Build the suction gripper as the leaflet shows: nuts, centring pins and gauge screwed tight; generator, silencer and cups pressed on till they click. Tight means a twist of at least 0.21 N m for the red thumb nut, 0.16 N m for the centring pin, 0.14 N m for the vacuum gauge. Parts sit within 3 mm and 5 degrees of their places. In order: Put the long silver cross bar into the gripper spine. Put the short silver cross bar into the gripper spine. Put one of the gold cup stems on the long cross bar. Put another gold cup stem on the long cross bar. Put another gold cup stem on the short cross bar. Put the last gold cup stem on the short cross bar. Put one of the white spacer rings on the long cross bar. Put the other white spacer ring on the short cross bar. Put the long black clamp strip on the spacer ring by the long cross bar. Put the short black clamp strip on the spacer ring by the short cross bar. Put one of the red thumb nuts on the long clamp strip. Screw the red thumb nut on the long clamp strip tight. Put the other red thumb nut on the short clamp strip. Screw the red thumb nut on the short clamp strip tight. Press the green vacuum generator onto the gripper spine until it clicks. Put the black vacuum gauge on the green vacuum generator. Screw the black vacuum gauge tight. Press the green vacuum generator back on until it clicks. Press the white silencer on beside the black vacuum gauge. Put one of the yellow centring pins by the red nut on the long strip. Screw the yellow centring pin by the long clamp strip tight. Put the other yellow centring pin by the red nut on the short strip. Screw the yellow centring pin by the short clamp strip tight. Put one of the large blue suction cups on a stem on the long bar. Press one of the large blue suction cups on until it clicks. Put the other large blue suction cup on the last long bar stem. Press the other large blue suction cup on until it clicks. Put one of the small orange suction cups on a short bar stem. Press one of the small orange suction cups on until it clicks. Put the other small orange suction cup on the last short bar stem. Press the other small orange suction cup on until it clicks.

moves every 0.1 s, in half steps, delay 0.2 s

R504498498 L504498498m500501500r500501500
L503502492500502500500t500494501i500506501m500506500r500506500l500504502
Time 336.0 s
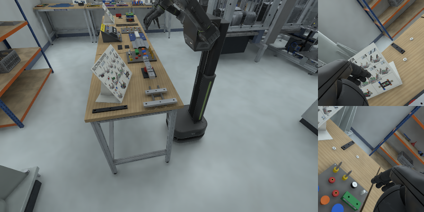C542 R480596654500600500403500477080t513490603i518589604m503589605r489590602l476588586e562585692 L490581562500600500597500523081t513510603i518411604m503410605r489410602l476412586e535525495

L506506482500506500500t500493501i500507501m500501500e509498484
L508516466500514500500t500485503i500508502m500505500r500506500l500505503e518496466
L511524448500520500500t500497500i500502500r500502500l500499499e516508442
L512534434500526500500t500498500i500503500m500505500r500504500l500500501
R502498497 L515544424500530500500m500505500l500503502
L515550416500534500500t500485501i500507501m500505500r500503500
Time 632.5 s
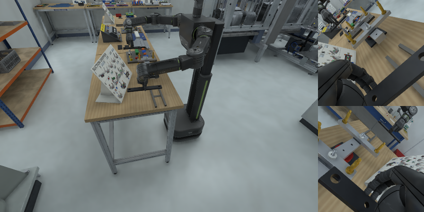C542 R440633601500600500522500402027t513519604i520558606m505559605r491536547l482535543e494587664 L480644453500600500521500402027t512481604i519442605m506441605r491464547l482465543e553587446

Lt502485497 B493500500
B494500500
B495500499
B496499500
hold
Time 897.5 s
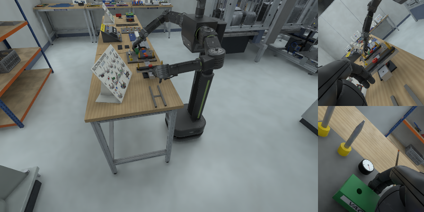C542 R442665659500600500403500477030t513518604i520560605m506561605r492534548l482534544e525585689 L503630461493594533522534409052t513493605i520429606m506428605r491466555l482467550e579586442

R503472500
R503470500
R502470501
R502478501
hold
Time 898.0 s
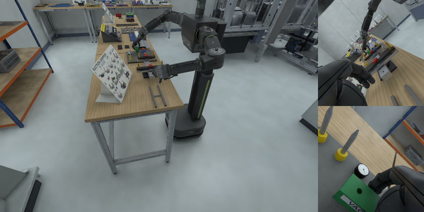C542 R442659659500600500403500477030t513518604i520560605m506561605r492535547l482535543e528584690 L503630461493594533522534409052t513493605i520429606m506428605r491466555l482467550e579586442

hold
hold
R505484494
R508468489t504526492m499486495r499501500
R514446481500502500500
R518434473
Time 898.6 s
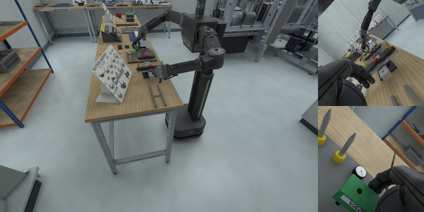C542 R442657659500600500403500477030t513518604i520560605m506561605r492535547l482535543e529584691 L502630462493594533522534409052t513493605i520429606m506428605r491466555l482467550e579586442

R523428460
R528430449
R537436438
R541442428
R550448417t501527491
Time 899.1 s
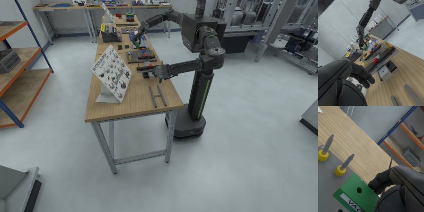C542 R446643651500600500403500478030t515517604i520560605m505560605r491536547l482535543e533583692 L503630461493594533522534409052t513493605i520429606m506428605r491466555l482467550e579586442

R554452408
R556458402
R556466399
R554474398
R551480398
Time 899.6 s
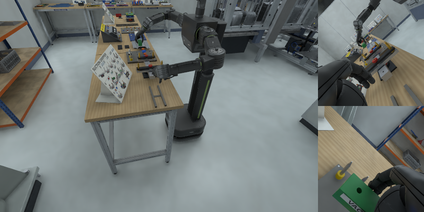C542 R456633633500600500402500478030t514517604i520560605m505560605r491536547l482535543e531581692 L503630461493594533522534409052t513493605i520429606m506428605r491466555l482467550e579586442

R545486396
R540490397e425476456
R536492395e418474446
R536492395e415474436
R536494395t500527492e414478425
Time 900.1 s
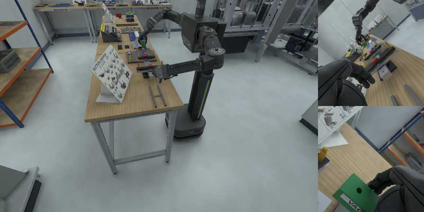C542 R466630610500600500402500478030t514517604i520560605m505560605r491536547l482535543e517577684 L503630461493594533522534409052t513493605i520429606m506428605r491466555l482467550e579585442

R535496394e413470412
R532500394e417452400
R530502393e424434385
R530506390e432422367
R531512386e443422350
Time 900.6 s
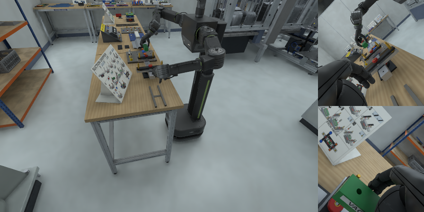C542 R473629587500600500403500478030t512517604i520560605m505560605r491536547l482535543e499569665 L503630461493594533522534409052t513493605i520429606m506428605r491466555l482467550e579585442

R530528393e453442352
R526542409e463480370
R518554436t503527491i498487496e471516406
R510560463e478536439
R505558486
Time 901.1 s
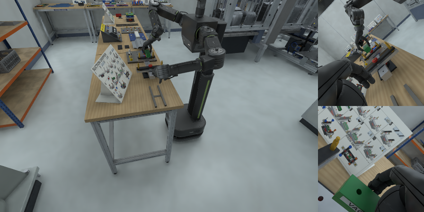C542 R478635564500600501402501478030t512517604i520560605m505560605r491536547l482535543e488560636 L503631461493594533522534409052t513493605i520429606m506428605r491466555l482467550e579585442

R504550498
R503530500
hold
hold
R502498504
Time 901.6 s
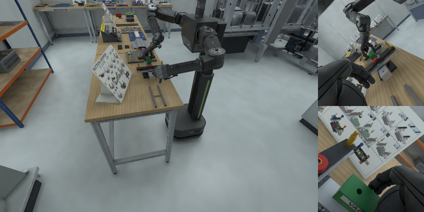C542 R479646560501600500403501478030t513517604i520560605m505560605r491536547l482535543e486566631 L503630461493594533522534409052t513493605i520429606m506428605r491466555l482467550e579585442

hold
hold
hold
hold
R502498504
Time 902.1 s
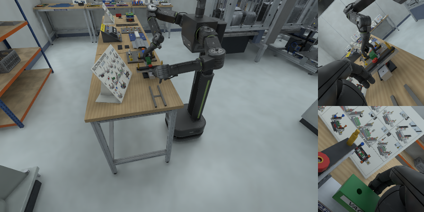C542 R479646560501600500403501478030t513517604i520560605m505560605r491536547l482535543e486566631 L503630461493594533522534409052t513493605i520429606m506428605r491466555l482467550e579585442

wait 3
R499498504
R499500504
R499502504
R502504504
R503506502
R503506502
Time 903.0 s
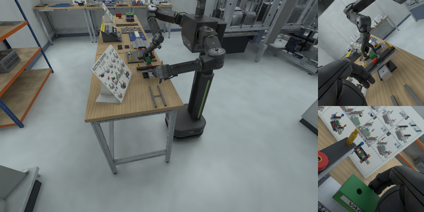C542 R479646561500600500403500478030t513517604i520560605m505560605r491536547l482535543e486567632 L503630461493594533522534409052t513493605i520429606m506428605r491466555l482467550e579585442

R502506501
R500506503
R502508501
R503508502t504527491i499487497
R503506502
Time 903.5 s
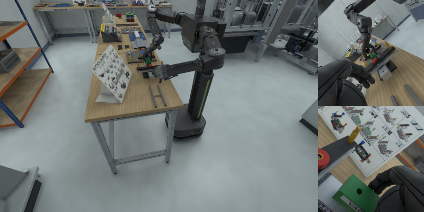C542 R479648561501600500403501478030t513517604i520560605m505560605r491536547l482535543e486568631 L503630461493594533522534409052t513493605i520429606m506428605r491466555l482467550e579585442

R500506503
R500506503
R500506503
R502506501
R502508501
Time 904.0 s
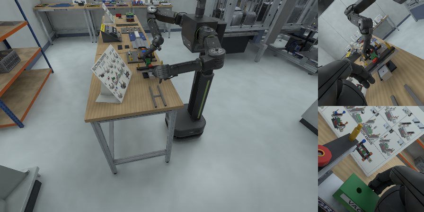C542 R479650561500600500403500478030t514517604i520560605m505560605r491536547l482535543e486569631 L503630461493594533522534409052t513493605i520429606m506428605r491466555l482467550e579585442

R500508503
R500508503
R502506504
R503506502
hold
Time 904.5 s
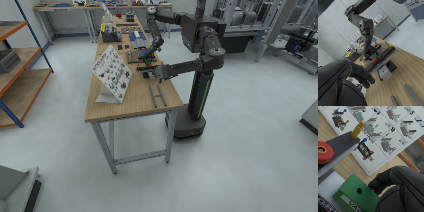C542 R479652561501600500403501477030t514517604i520560605m505560605r491536547l482535543e485571631 L503630461493594533522534409052t513493605i520429606m506428605r491466555l482467550e579585442

R502504504
R502502504e501498496
Re499496494
R500498503e500502500
Rt502527491
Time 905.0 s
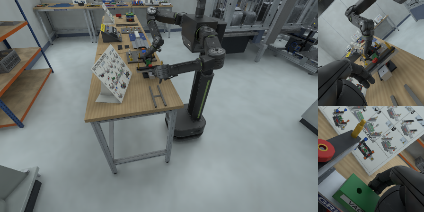C542 R479653561500600500403500477030t514517604i520560605m505560605r491536547l482535543e485571630 L503631461492594533522534409052t513493605i520429606m506428605r491466555l482467550e579586442

hold
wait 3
R502502504t503533488i498483495m499484494
R502506504t503534487m499483494
R500508503t503535486m499483493
R500510503i498482495
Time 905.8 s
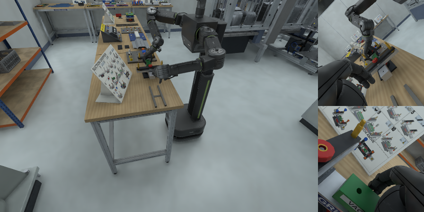C542 R479652561500600500403500477030t514518604i520560605m505560605r491536547l482535543e485571631 L503630461492594533522534409052t513493605i520429606m506428605r491466555l482467550e579586442

R500510503
R502510504
R502512504
hold
hold
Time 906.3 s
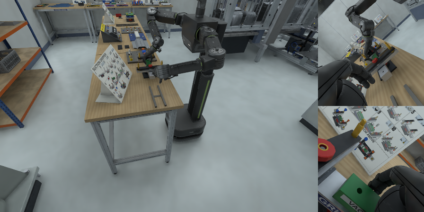C542 R479653560500600500403500478029t513518604i521560605m505560605r491536547l482535543e485572630 L503630461492594533522534409052t513493605i520429606m506428605r491466555l482467550e579586442

hold
hold
R502512504
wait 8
R502510504
R502508504
hold
hold
R502508504
hold
hold
hold
hold
R502504504
R502502504
R502500504
R502498504
R502496504
R502494504
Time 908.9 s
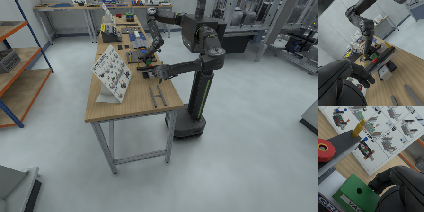C542 R479653561500600500403500477030t513517604i521560605m505560605r491536547l482535543e485572631 L503630461493594533522534409052t513493605i520429606m506428605r491466555l482467550e579586442

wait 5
R502498504t501519496i498491498m500491498
R502500504t500499500i500499500m500499500
Ri500501500m500501500
Rt500499500i500502500m500501500
Rt500499500i500502500m500502500
Rt500498500i500502500m500502500
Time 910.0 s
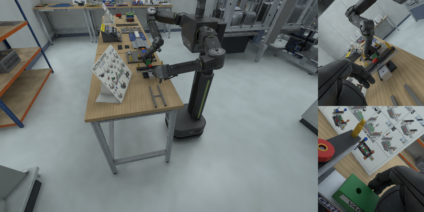C542 R479653561500600500403500478035t514515605i521563606m505562606r491536547l482535543e485572631 L503630461493594533522534409052t513493605i520429606m506428605r491466555l482467550e579586442

Rt499492499i500507499m500509499r500499503l500499503
Rt499490500i500510500m500511500
Rt499492500i499508500m500508500r500498506l501498505
Rt500497500m500503500l500499503
Rr500500503l500500502
R500494503r500500502l500500501
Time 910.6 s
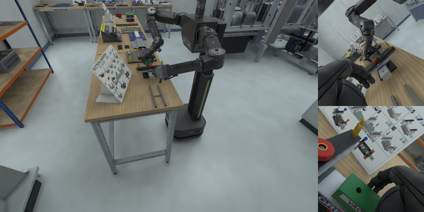C542 R479653561500600500403500478054t513506605i520572605m505573605r491534552l482533547e485572631 L503630461493594533522534409052t513493605i520429606m506428605r491466555l482467550e579586442

R502478501l500500501
R502460501r500500502
R500438503l500500501e509458512
R498426513500498500500e516448529
R493416540499492502500l501499501e526442562
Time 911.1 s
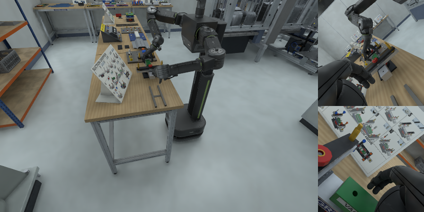C542 R479647561500600500403500478053t513506604i520572605m505572605r491534555l481533549e486568632 L503630461493594533522534409052t513493605i520429606m506428605r491466555l482467550e579586442

R488422566499486502500l501499501e538452599
R482440591499482502500e549468624
R478462606500482500500e559490632
R474480611500484500500e567516635
R472490611500486500500e573542632
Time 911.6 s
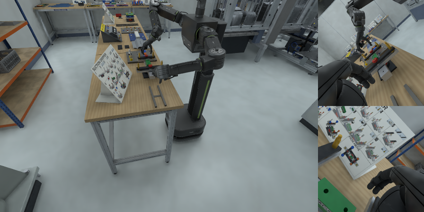C542 R476633574499600499405499468053t513506604i520572605m505572605r491534555l482533550e494559653 L503630461492594533522534409052t513493605i520429606m506428605r491466555l482467550e579585442

R468496613500488500500e581562628
R465498616500488500500e591564616
R466502619502488501500e594560601
R465504616502488501500e592556581
R460506613502488501500
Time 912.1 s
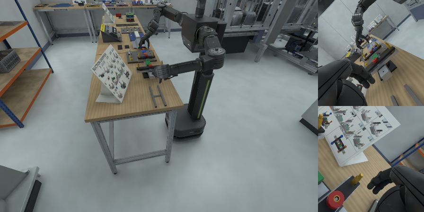C542 R469632599500600499409499459053t513506604i520572605m505572605r491534555l482533550e513571680 L503631461493594533522534409052t513493605i520429606m506428605r491466555l482467550e579586442

R453512610502488501500
R441516606500488500500
R433520602500490500500
R427524598502490501500
R426526592502490501500
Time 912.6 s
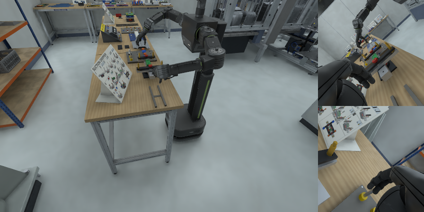C542 R458634622500600498413499451053t513506604i520572605m505572605r491534555l482533550e527579690 L503630461492594533522534409052t513493605i520429606m506428605r491466555l482467550e579586442

R426528585502490501500
R426530579502492501500
R422536574502492501500
R420544567502492501500e445494466
R418556556
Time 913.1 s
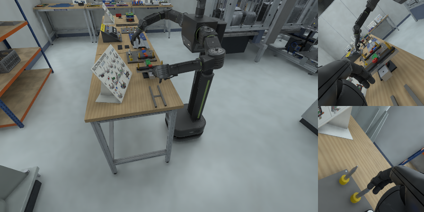C542 R441641640501600499416500445053t513506604i520572605m505572605r491534555l482533550e524579688 L503630461492594533522534409052t513493605i520429606m506428605r491466555l482467550e579586442

R423564540500496503500
R440568517
R458564499
R477554488
R488540486
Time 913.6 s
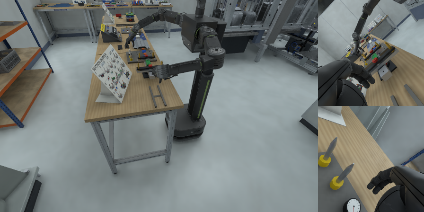C542 R426654648500600498418499442053t513506604i520573605m505572605r491534555l482533550e511583679 L502630461493594533522534409052t513493605i520429606m506428605r491466555l482467550e579586442

R497522490
R501508496502500501500
hold
hold
R503500500
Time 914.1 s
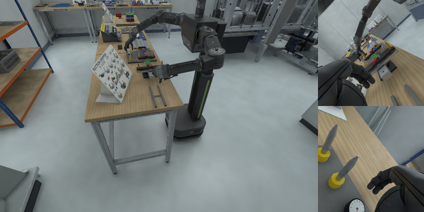C542 R424659646500600499418499442053t513506604i520572605m505572605r491534555l482533550e508585676 L503630461493594533522534409052t513493605i520429606m506428605r491466555l482467550e579585442

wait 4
R503498500
R504498498
hold
hold
hold
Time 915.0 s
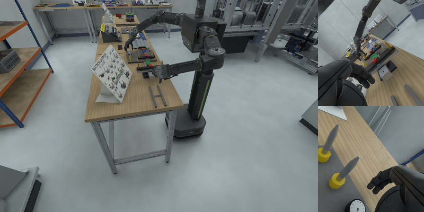C542 R424660646500600499418499442053t513506604i520573605m505572605r491534555l482533550e508585676 L503630461493594533522534409052t513493605i520429606m506428605r491466555l482467550e579586442

hold
Rt500497501i499504501m499493498
Rt500491500i497510500m499478488
Rt500486500i495514499m499469472
Rt500486499i495512498m500473463
Ri496507498m501485473
Rm500495487
